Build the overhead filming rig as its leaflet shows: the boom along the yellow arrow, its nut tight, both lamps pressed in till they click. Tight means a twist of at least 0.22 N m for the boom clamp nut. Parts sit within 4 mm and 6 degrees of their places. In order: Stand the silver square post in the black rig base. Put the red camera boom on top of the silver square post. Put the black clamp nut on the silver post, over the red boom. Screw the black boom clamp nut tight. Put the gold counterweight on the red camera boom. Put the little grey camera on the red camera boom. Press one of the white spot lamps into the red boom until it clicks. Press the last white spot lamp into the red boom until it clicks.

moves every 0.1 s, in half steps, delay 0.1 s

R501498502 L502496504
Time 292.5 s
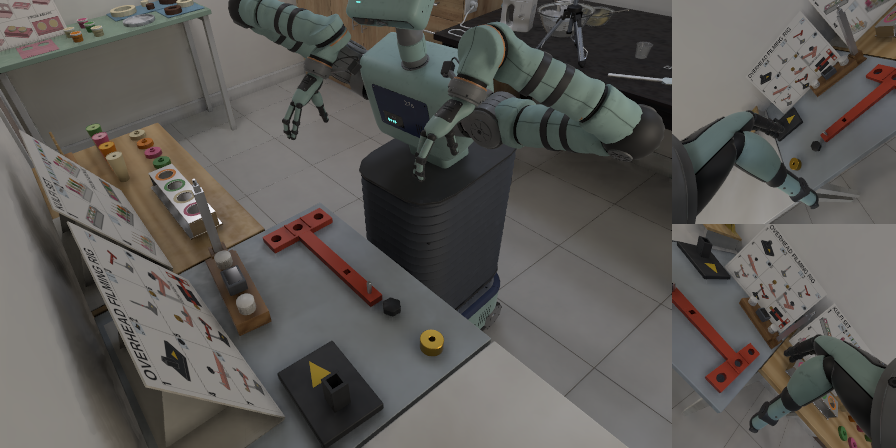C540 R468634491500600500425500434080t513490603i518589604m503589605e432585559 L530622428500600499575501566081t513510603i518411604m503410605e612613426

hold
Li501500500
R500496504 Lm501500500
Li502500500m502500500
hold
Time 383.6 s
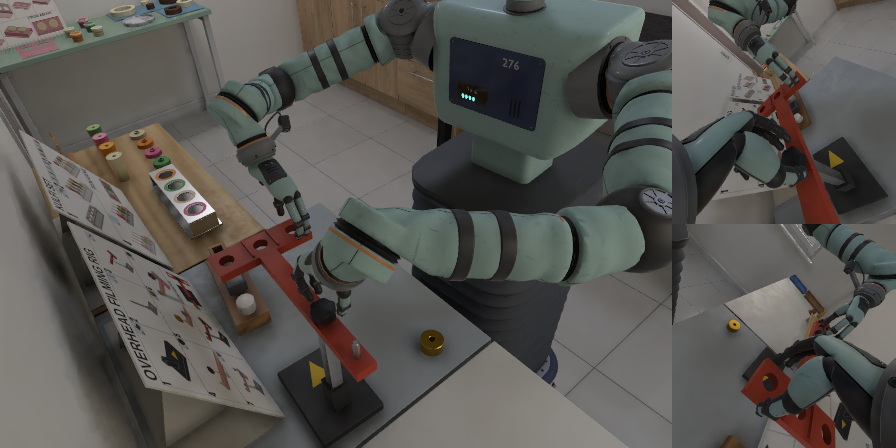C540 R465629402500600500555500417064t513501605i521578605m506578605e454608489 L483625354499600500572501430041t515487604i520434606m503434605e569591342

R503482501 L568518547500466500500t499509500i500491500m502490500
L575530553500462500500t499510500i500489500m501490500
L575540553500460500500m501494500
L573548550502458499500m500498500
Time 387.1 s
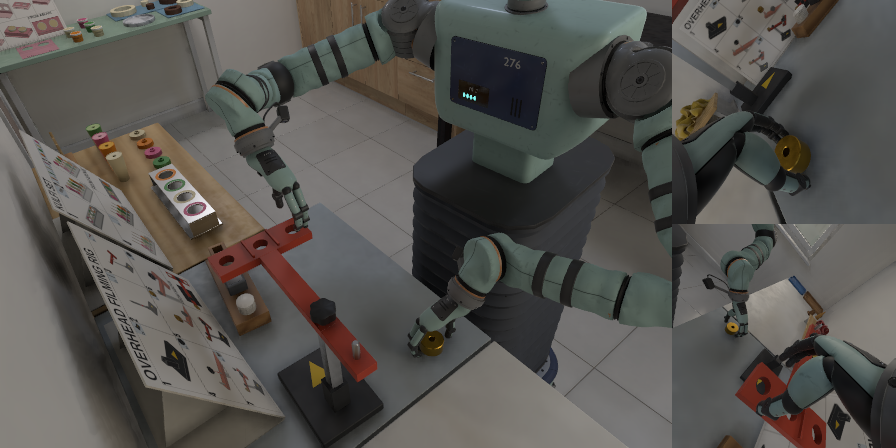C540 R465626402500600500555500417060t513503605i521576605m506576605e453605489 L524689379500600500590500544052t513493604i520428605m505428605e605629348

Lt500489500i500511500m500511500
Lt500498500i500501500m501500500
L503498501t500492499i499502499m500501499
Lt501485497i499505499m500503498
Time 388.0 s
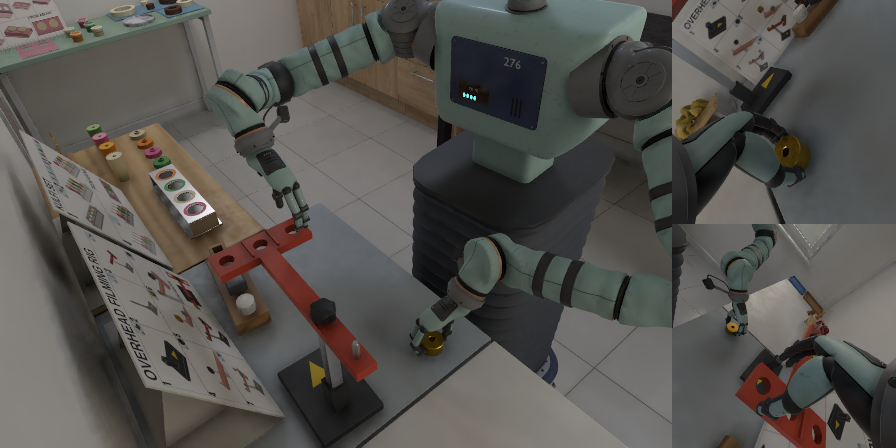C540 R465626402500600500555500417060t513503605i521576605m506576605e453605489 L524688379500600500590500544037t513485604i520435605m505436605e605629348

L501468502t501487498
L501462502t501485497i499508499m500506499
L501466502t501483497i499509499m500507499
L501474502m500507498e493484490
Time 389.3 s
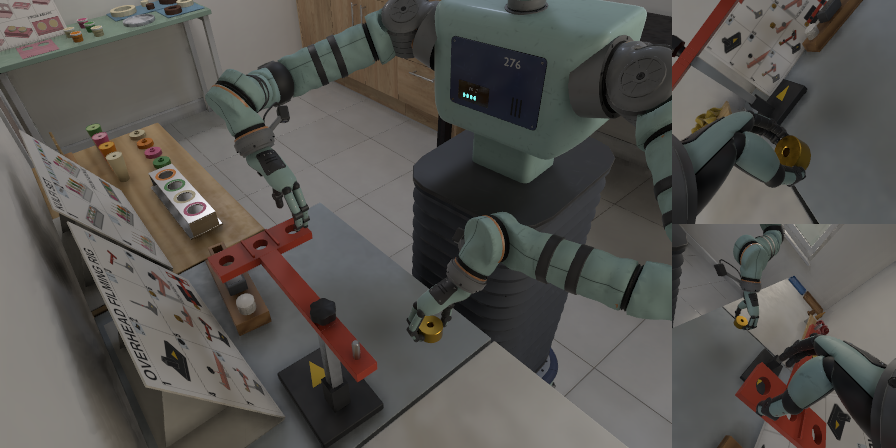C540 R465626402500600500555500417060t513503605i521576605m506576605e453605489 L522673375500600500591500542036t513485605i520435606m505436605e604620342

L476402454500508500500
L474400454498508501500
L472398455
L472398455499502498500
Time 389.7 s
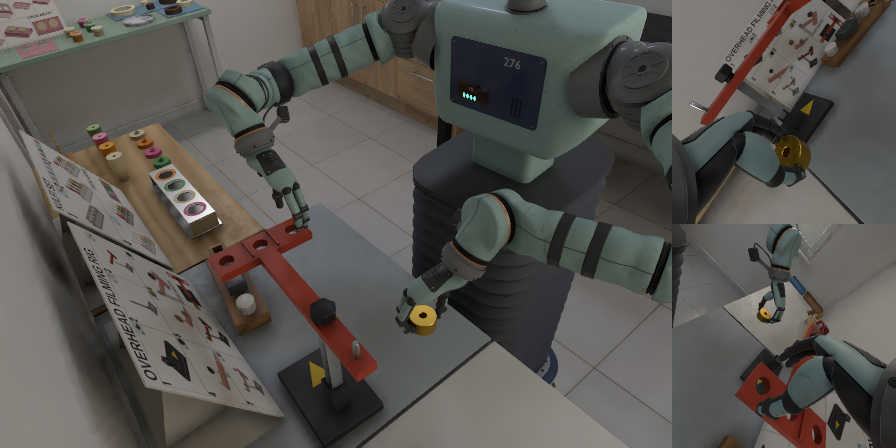C540 R465626402500600500555500417060t513503605i521576605m506576605e453605489 L516649364500600499593501536036t513485605i520435606m505436605e603600336

L471400456
L468404455
L463410453498496501500
L454420448498494501500
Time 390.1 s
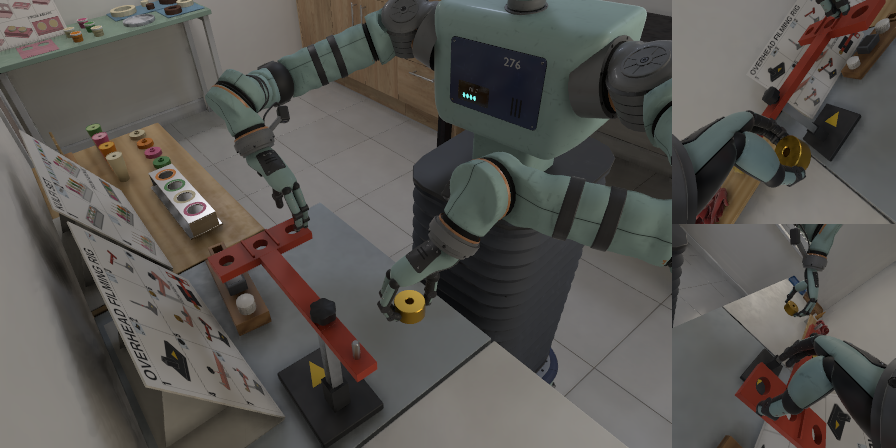C540 R465626402500600500555500417060t513503605i521576605m506576605e453605489 L509629353501600499593499536036t513485605i520435606m505436605e599588334

L445430441500492500500t502484496
L440448441498490501500
L443466448498492501500
L461492464498494501500
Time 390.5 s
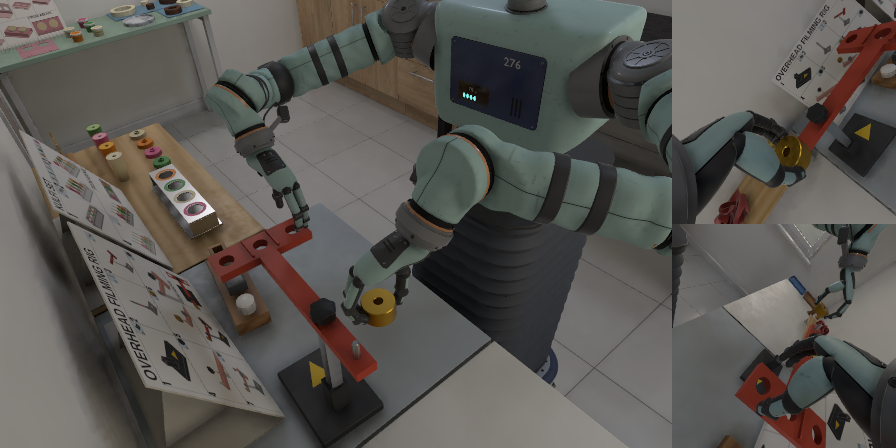C540 R465626402500600500555500417060t513503605i521576605m506576605e453605489 L496616340501600499591499542036t513484604i520435606m505436605e588583336

L479512481
L494524492498498501500
L501524497
L503512503
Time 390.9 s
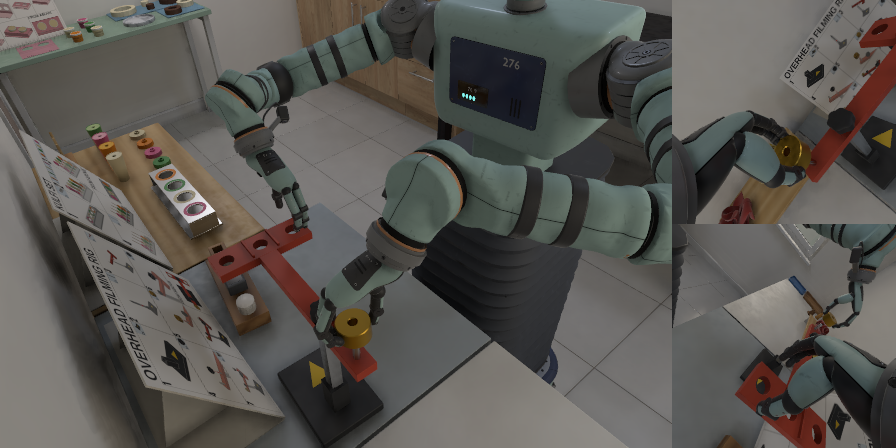C540 R465626402500600500555500417060t513503605i521576605m506576605e453605489 L492619335502600499590499544036t513484604i520435606m505436605e585586336

hold
hold
L501496502
hold
L501498502501500502500
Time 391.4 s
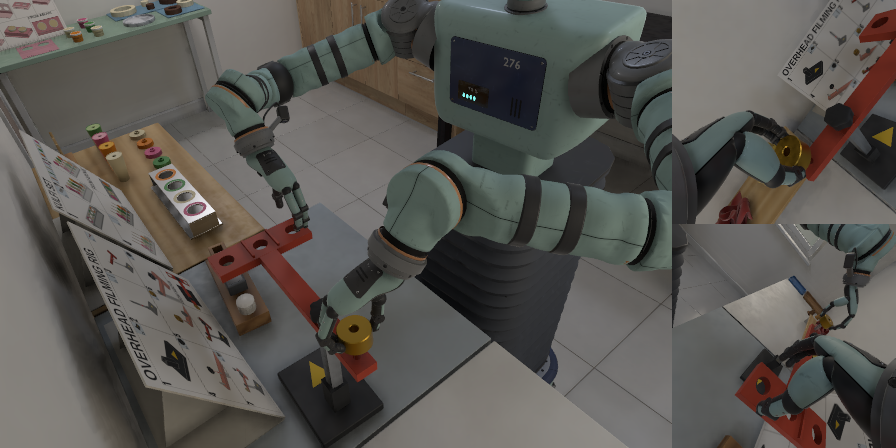C540 R465626402500600500555500417060t513503605i521576605m506576605e453605489 L492621335501600499590499544036t513484604i520435606m505436605e585587336

L501500502502500504500
L502500504
L502502504
L501506502
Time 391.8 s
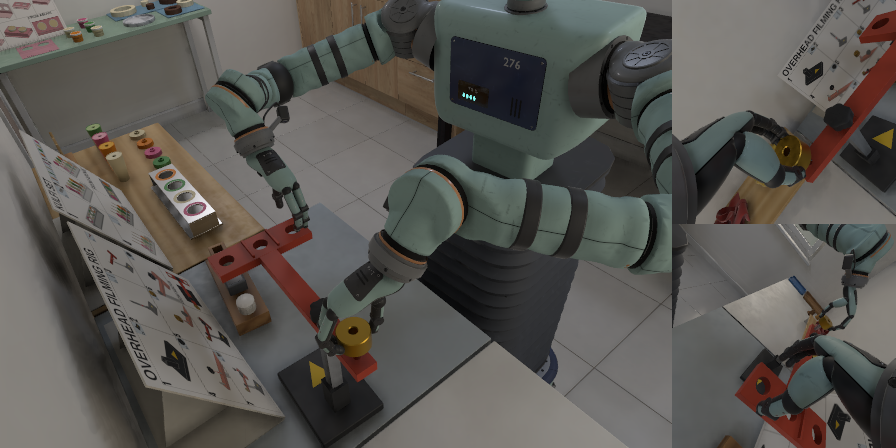C540 R465626402500600500555500417060t513503605i521576605m506576605e453605489 L491622336500600499590500544036t513484604i520435606m505436605e586588336

L501506502
L502502504
hold
hold
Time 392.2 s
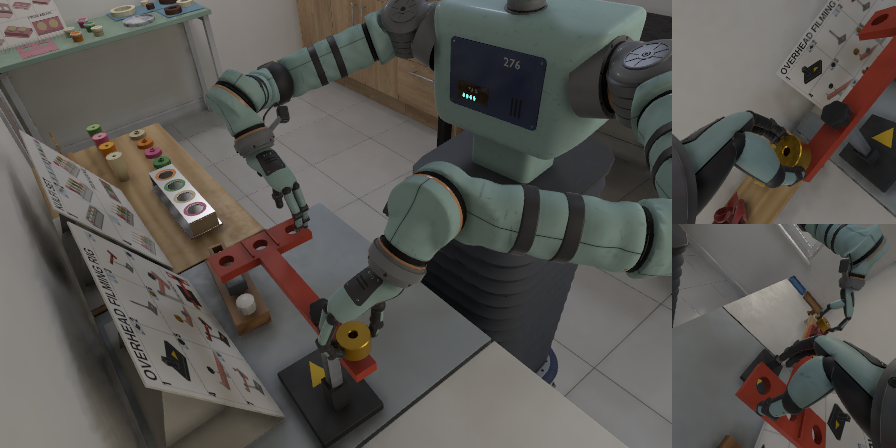C540 R465626402500600500555500417060t513503605i521576605m506576605e453605489 L491624336500600499590500544036t513484604i520435606m505436605e586589336

hold
hold
hold
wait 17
L503508503
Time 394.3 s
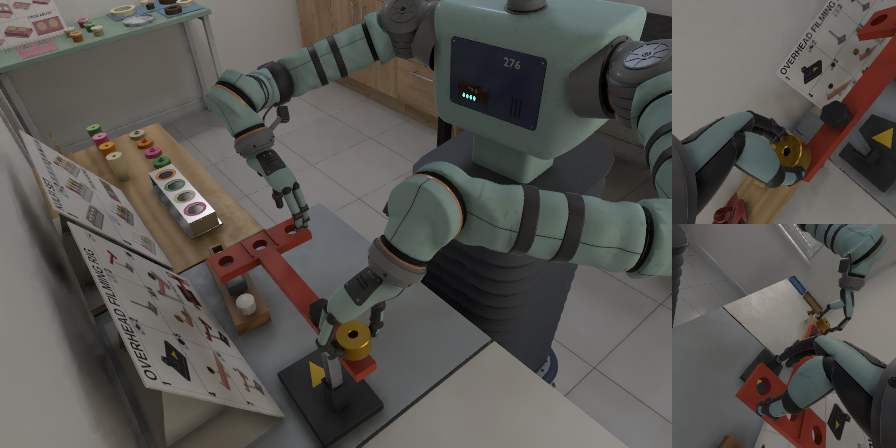C540 R465626402500600500555500417060t513503605i521576605m506576605e453605489 L491624336500600499590500544036t513484604i520435606m505436605e586589336

L503522503
L501524502
L501520502
L503510503
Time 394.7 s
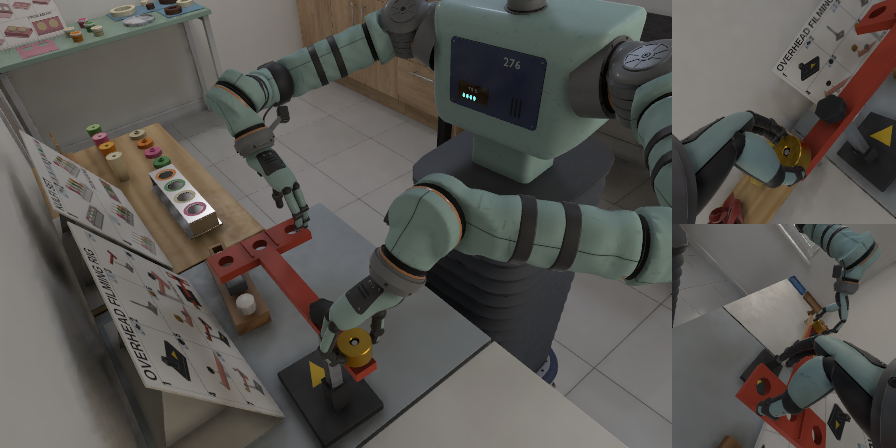C540 R465626402500600500555500417060t513503605i521576605m506576605e453605489 L491628336500600499590500544036t513484604i520435606m505436605e586591336

hold
hold
L501498502
R500496504500502500500 L501500502t501488498i500507499m500505499
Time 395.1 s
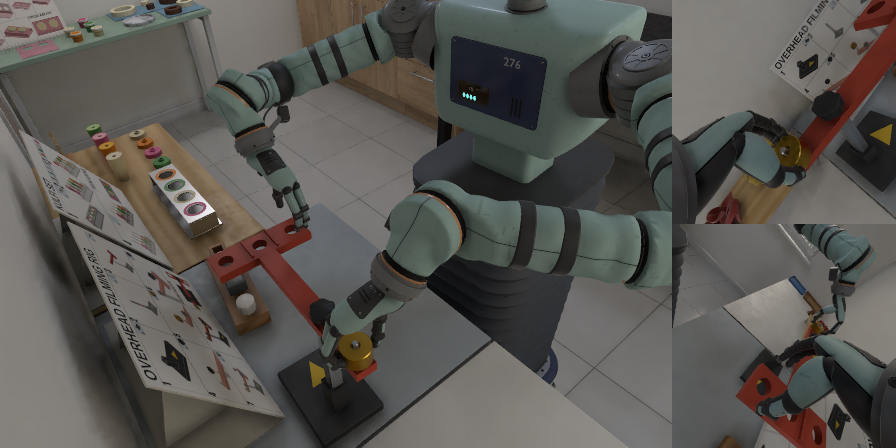C540 R465626402500600500555500417060t513503605i521576605m506576605e453605489 L492630336500600499590501544036t513484604i520435606m505436605e586592336

R493494514500512500500 Lt500496500i500503500m500502500
R484490529500524500500 L501498502t500501500i500499500m500499500
R471488545500540500500 Lt500501500i500498500m500498500
R461488556500554500500 L502496504t500501500i500498500m500498500
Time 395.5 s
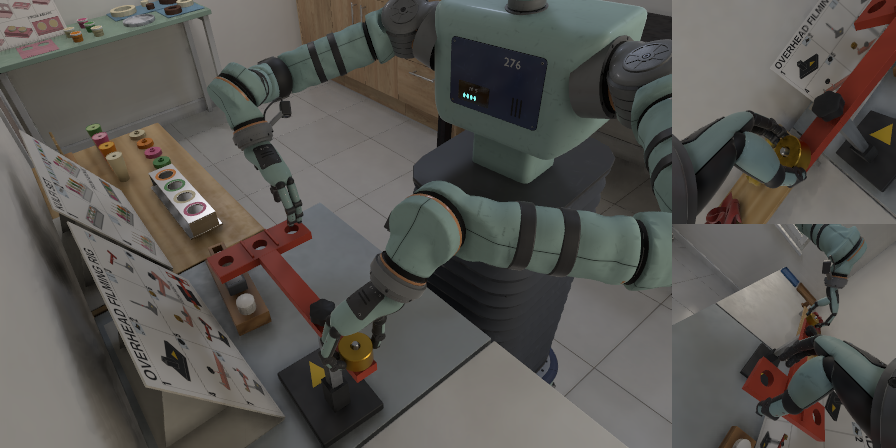C540 R461624407500600500539500408060t513503605i521576605m506576605e452604497 L491630336500600499590500544040t513487604i520433606m505435605e586592336

R453498553500560500500e501494569 L502482504t500502500i500497500m500497500
R448510541500564500500e504500555 L503464501t500506500i500495500m500495500
R447526523500564500500e505504537 L505440502500502500500t500511500i500490500m500490500
R445540508500564500500e505514513 L509424505500506500500t500511500m500491500
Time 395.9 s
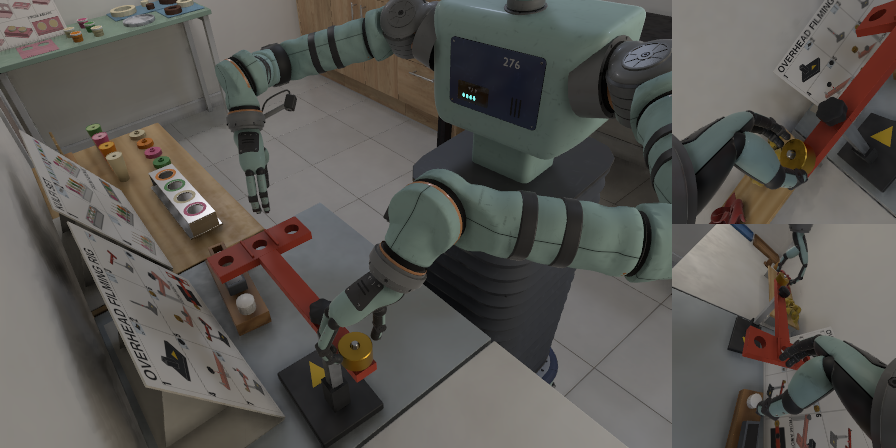C540 R451626416500600500497500400060t513503605i521576605m506576605e452603508 L492625336500600499590500544047t513490604i520430606m505431605e586590336

R445554504500564500500 L518414512500514500500m500493500
R450568504501564502500 L528416521500522500500
R450578506501564502500 L531420522500524500500
R453588507501564502500 L530430520502522499500
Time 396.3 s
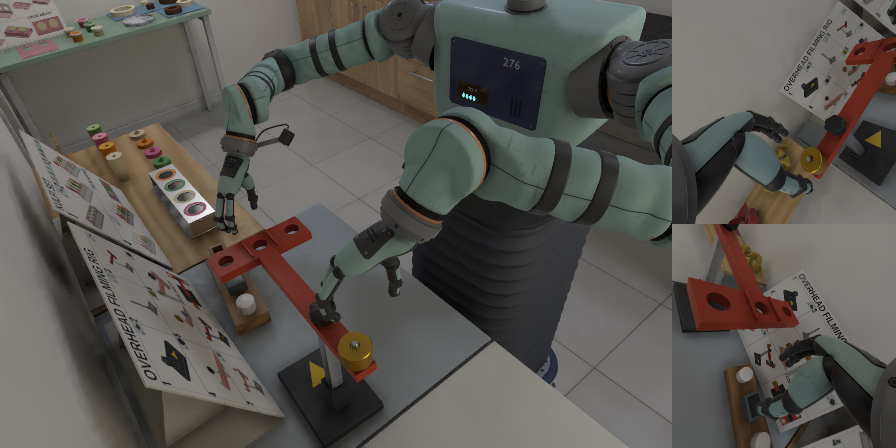C540 R437642417501600500445500417060t513503605i521576605m506576605e454609510 L496605339500600499595501530064t513499604i520423606m505422605e590579335

R455592506501562502500 L522448517502518499500
R457590505501556502500 L515468511500512500500
R467578503501544502500 L507484506
R477562503501532502500
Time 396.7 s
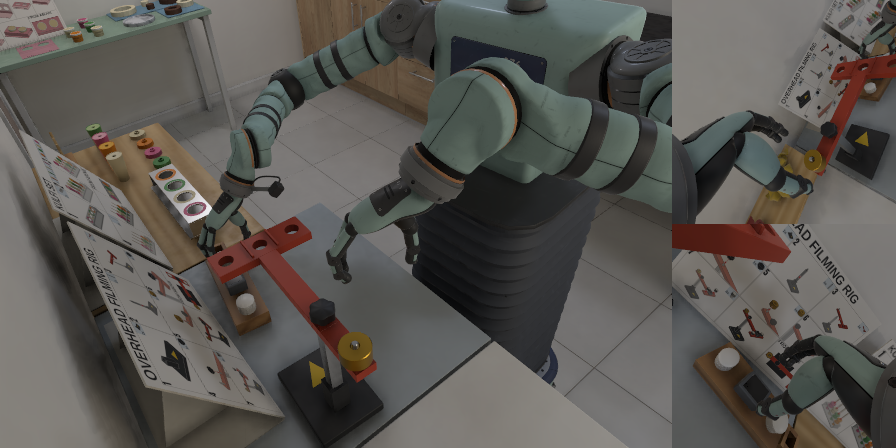C540 R428659418501600500418501443060t513503605i521576605m506576605e457617507 L500597342499600499598501521064t513499604i520422606m505422605e592576335

R490548502501516502500
R498536501
R503518501
R503504501
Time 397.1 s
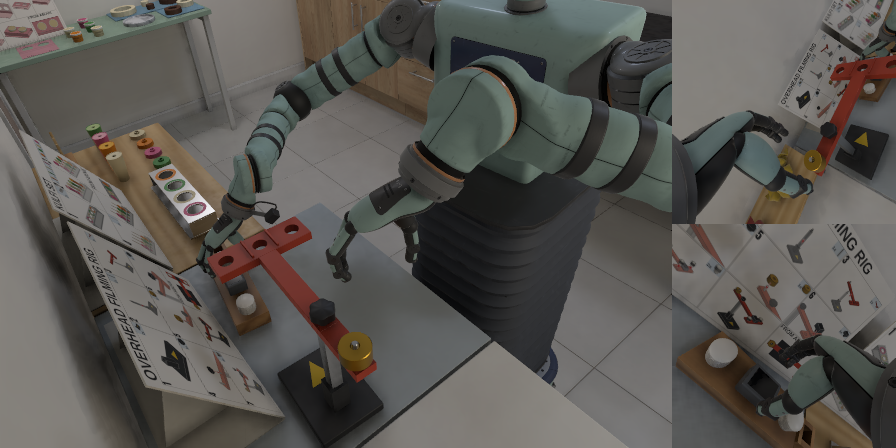C540 R425670418501600500412501452060t513503605i521576605m506576605e460623504 L500597342500600499598501521064t513499604i520422606m505422605e592576335

hold
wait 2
L503496501
R503502501
R503512501
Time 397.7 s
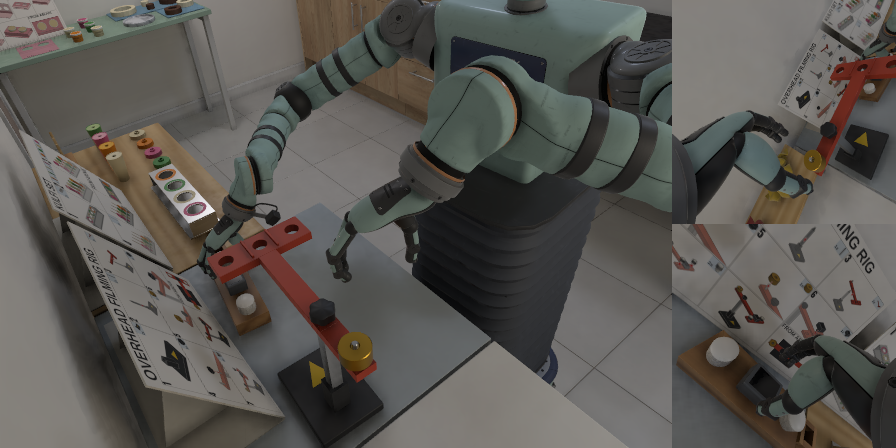C540 R425670418500600500412500452060t513503605i521576605m506576605e460623503 L500597342500600499598501521064t513499604i520422606m505422605e592576335

R501524502
R502532504
R502532504
R501524502
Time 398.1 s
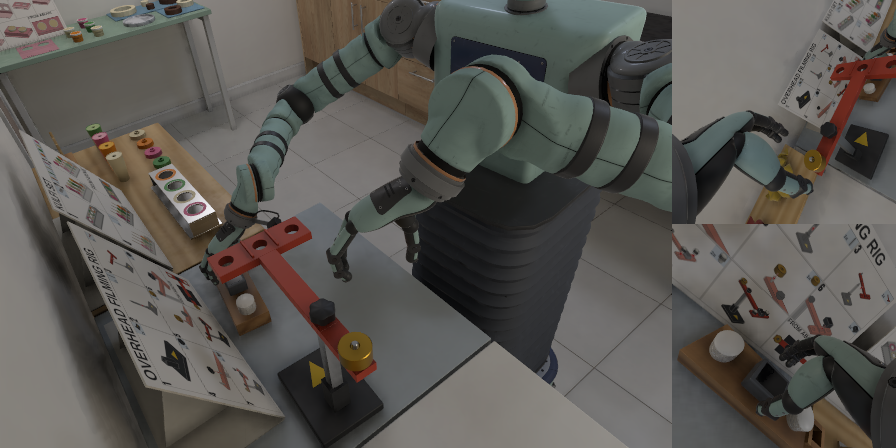C540 R425676418500600500412500452060t513503605i521576605m506576605e462626503 L500597342500600499598501521064t513499604i520422606m505422605e592576335

R501516502t500505500i499494500m500494500
R503506501t500510500i499488500m500489500
R503500501t500511500i500488500m500488500
Rt500511500i500489500m500488500
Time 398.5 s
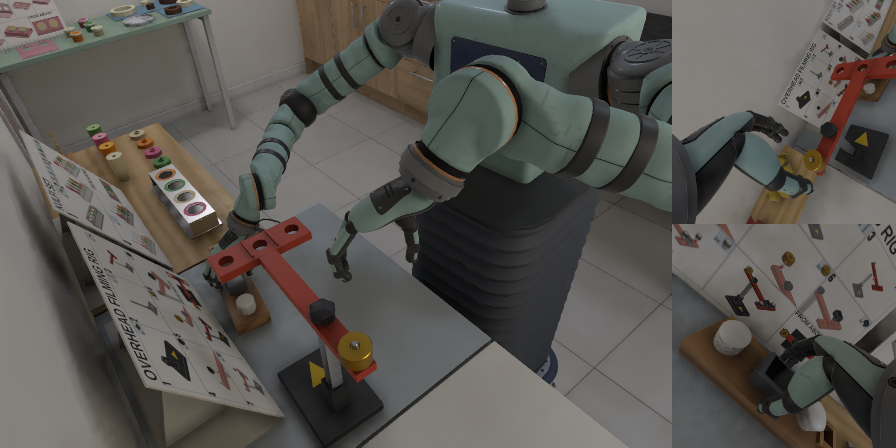C540 R425680418500600500412500452046t513509605i520568605m506569605e462627503 L500597342500600499598501521064t513499604i520422606m505422605e592576335

Rt500509500i500495500m500495500
Rt500498500i500499500m500499500
Rt500503499i500498499m499498499
Rt501509498i499495499m499495498
R503492501t501513498i499493499m500494498
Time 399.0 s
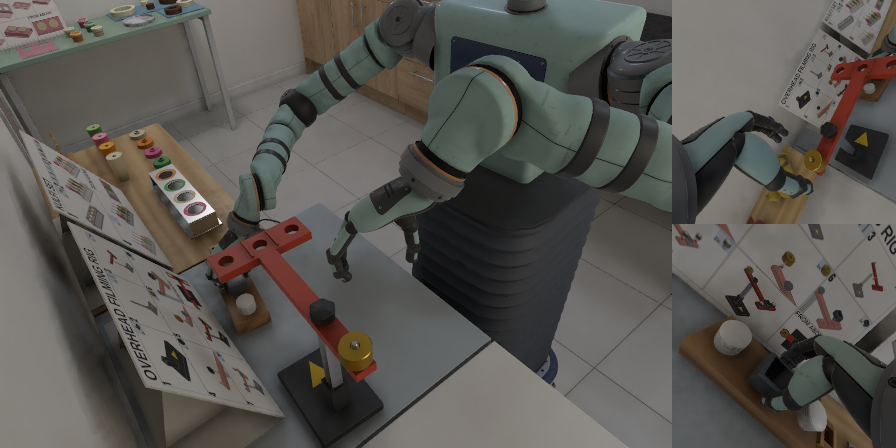C540 R425680418500600500412500452038t513513605i520563605m506563606e462627503 L500597342500600499598501521064t513499604i520422606m505422605e592576335

R503482501
R503472501t500514498i499492499m500492499
R503464501
R503464501500502500500m499492498
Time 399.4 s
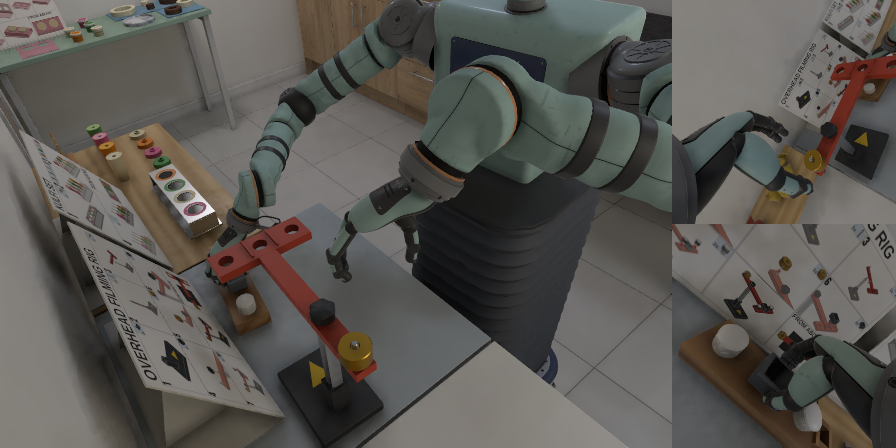C540 R425677418500600500412500452035t513514605i520562605m506562605e462626503 L500597342500600499598501521064t513499604i520422606m505422605e592576335

R501470502
R501480502
hold
hold
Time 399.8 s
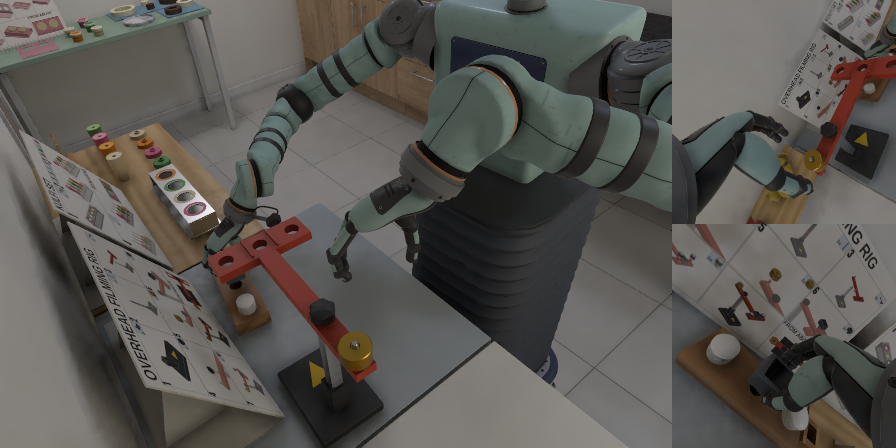C540 R425671418500600500412500453035t513514605i519562605m505562605e461624504 L500597342500600499598501521064t513499604i520422606m505422605e592576335

hold
R499476503500496500500
R498454505500492500500
R495428509500488500500
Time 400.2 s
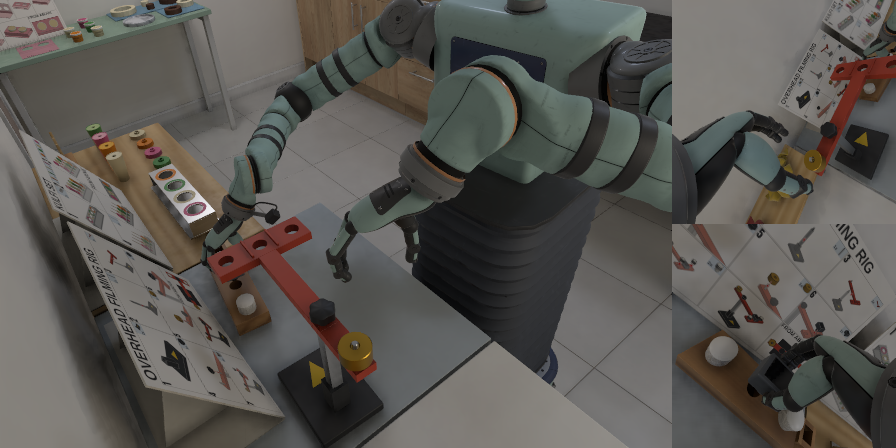C540 R425667418500600500413500450035t513514605i519562605m505562605e460622505 L500597342500600499598501521064t513499604i520422606m505422605e592576335

R492406508500486500500
R498396501500490500500
R505390491499496498500e476444489
R512390482
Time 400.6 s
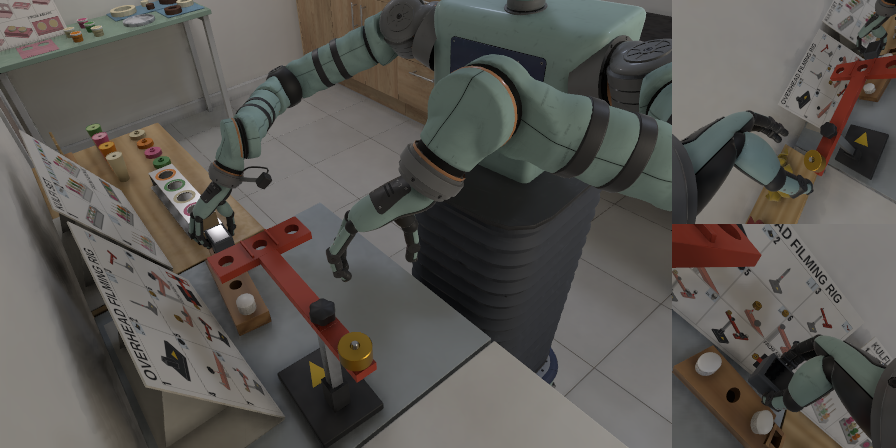C540 R424646418500600500417500444035t513514605i519562605m505562605e455612506 L500597342500600499598501521064t513499604i520422606m505422605e592576335

R523394473501502497500
R539402460
R556416448
R569434438500498500500
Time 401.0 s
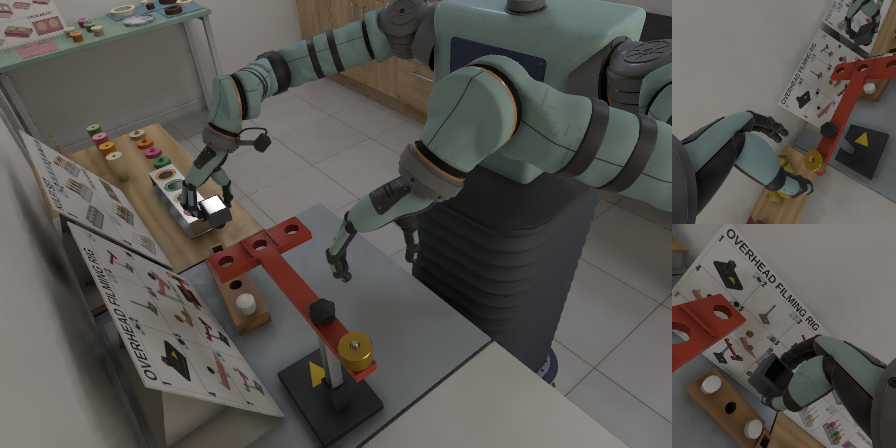C540 R432625410501600500417501445035t513514605i519562605m505562605e452601495 L500597342500600499598500521064t513499604i520422606m505422605e592576335

R573448432
R572464435499498498500
R567478443499496498500
R549498462
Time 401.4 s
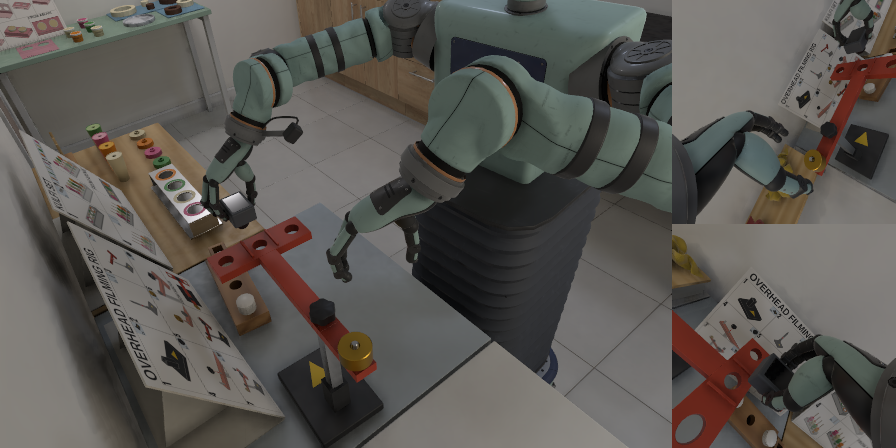C540 R448618395502600500418502443035t513514605i519562605m505562605e453596480 L500597342500600499598501521064t513499604i520422606m505422605e592576335

R529512481
R513520495
R501522502
R500514504
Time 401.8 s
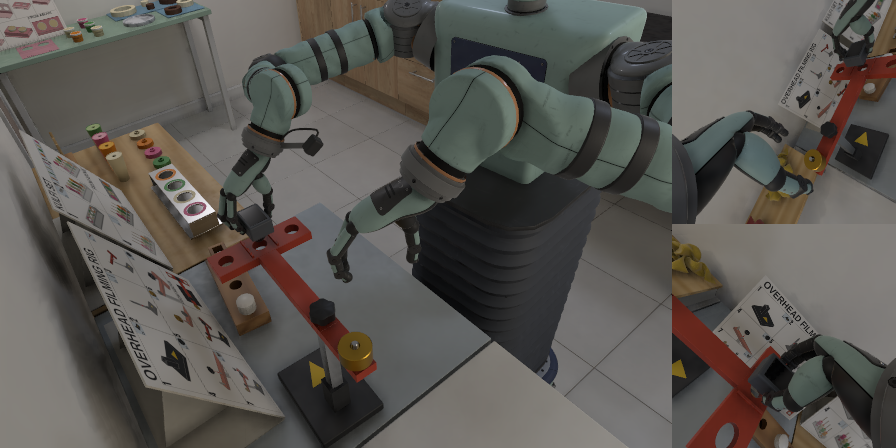C540 R451622392502600500418502443035t513514605i519562605m505562605e454598477 L500597342500600499598501521064t513499604i520422606m505422605e592576335

hold
hold
hold
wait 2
R500496504
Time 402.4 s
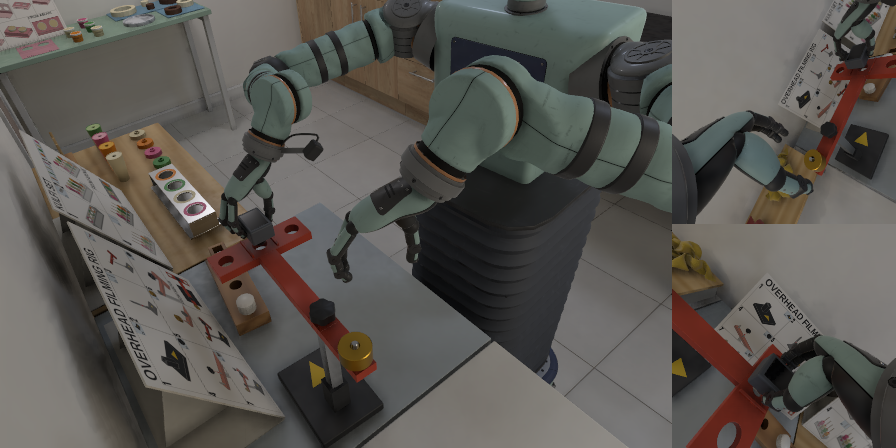C540 R451623392502600500418502443035t513514605i519562605m505562605e454598477 L500597342500600499598501521064t513499604i520422606m505422605e592576335

hold
Rt499514497i500493499
hold
hold
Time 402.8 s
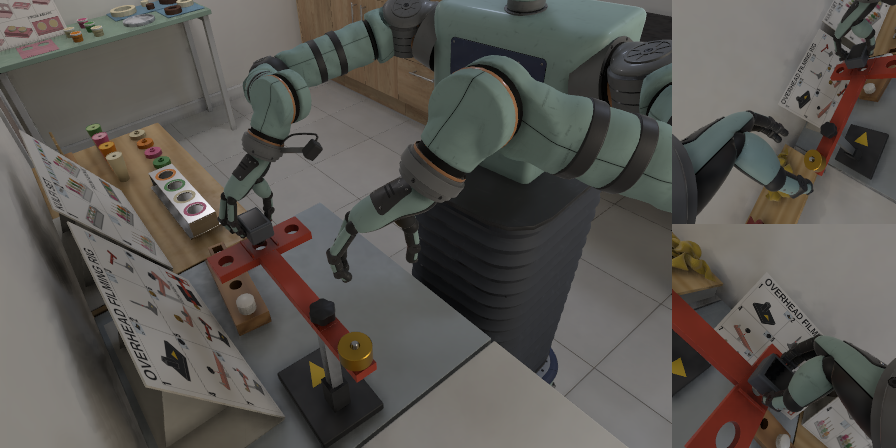C540 R451623393502600500418502443035t512514605i520562605m505562605e454598478 L500597342500600499598501521064t513499604i520422606m505422605e592576335

R502498504
R502502504497500499500
R502504504
R501506502
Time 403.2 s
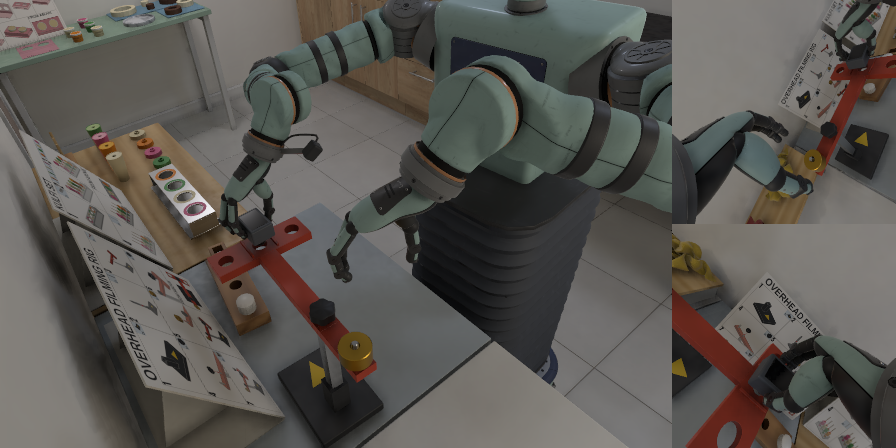C540 R451624393503600499418502443035t511514604i520561605m505562605e454599478 L500597342500600499598501521064t513499604i520422606m505422605e592576335

R501508502t502515498
R501508502
hold
hold
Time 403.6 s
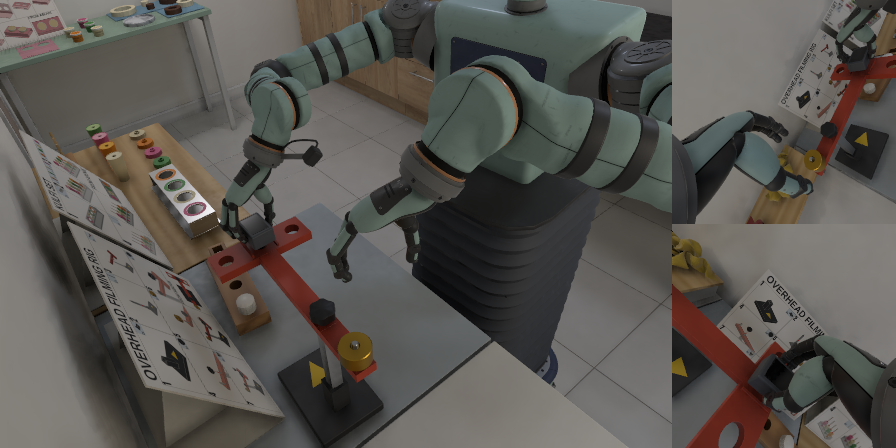C540 R451626393503600499418502443035t512514605i520561605m505562605e454601478 L500597342500600499598501521064t513499604i520422606m505422605e592576335

hold
R504506505
R504514505
R502514504
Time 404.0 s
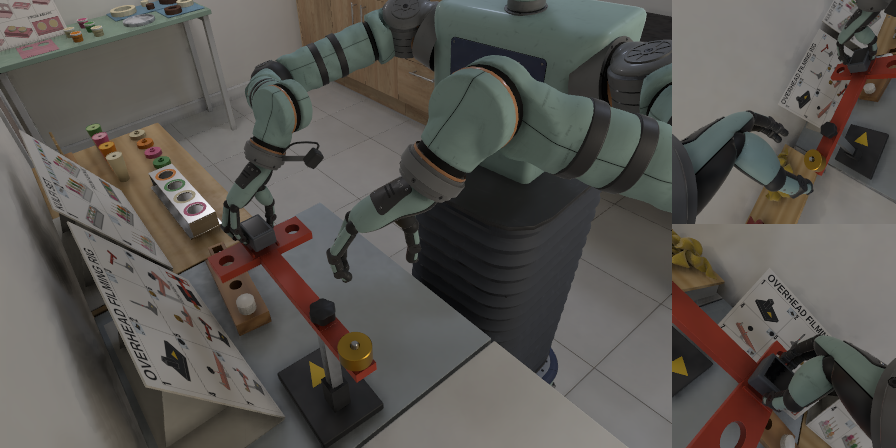C540 R451627393503600499418502443035t512514605i520561606m505562605e454601479 L500597342500600499598501521064t513499604i520422606m505422605e592576335

R502510504
R503506503
hold
hold
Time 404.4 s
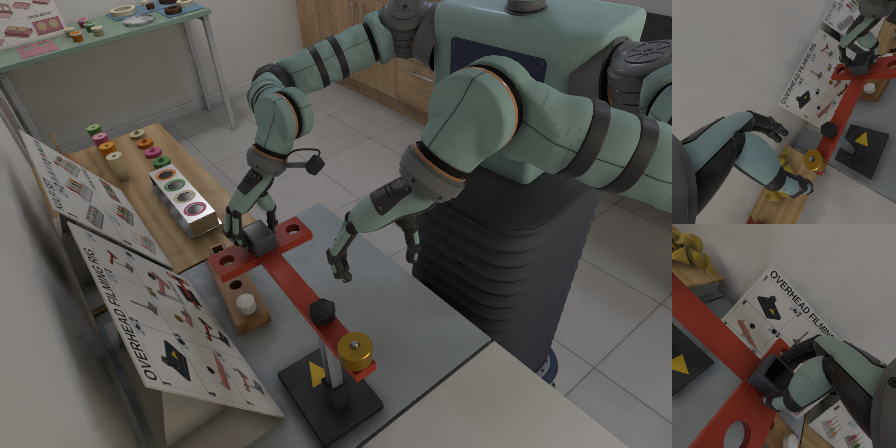C540 R451630393503600499418501443035t512514605i520561606m505562605e455603479 L500597342500600499598501521064t513499604i520422606m505422605e592576335

R502496504t501511498i499495499m500495499
Rt500504500i500498500m500498500
R501496502t500499500i500501500m500501500
R501492502t500499500i500501500m500501500
R503478503t500498500i500502500m500502500
R500464504t500498500i500502500m500502500
